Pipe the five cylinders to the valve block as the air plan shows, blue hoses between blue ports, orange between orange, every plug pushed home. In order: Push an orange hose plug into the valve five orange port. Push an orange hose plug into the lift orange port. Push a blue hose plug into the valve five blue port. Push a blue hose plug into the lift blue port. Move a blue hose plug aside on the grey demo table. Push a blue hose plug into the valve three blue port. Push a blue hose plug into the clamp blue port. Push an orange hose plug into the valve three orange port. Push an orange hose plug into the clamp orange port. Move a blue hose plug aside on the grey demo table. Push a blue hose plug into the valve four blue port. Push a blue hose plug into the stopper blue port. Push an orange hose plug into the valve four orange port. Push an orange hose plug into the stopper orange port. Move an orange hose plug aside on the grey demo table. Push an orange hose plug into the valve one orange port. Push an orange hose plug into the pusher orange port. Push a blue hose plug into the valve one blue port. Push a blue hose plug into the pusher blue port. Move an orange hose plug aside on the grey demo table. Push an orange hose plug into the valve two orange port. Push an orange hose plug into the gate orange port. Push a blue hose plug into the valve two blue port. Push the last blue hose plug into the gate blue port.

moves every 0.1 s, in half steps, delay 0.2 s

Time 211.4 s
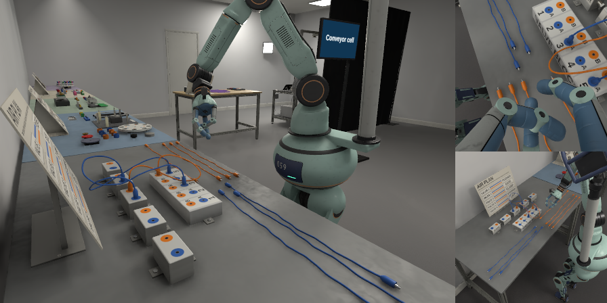C517 R490558484519575437414544527026t500528603i515509646m485509647e530442514

R521582511521542452500
R518576508516534462500
R517562506510518479500
R513548506504506494500
R508526504
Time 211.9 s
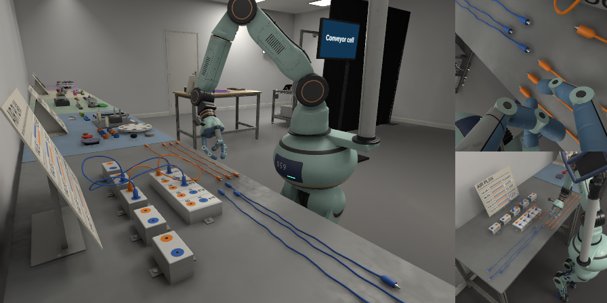C517 R499579488530574440462567564026t500529603i515509646m485509647e516454517

hold
R500500500
hold
R501502497
R511506483500502500500
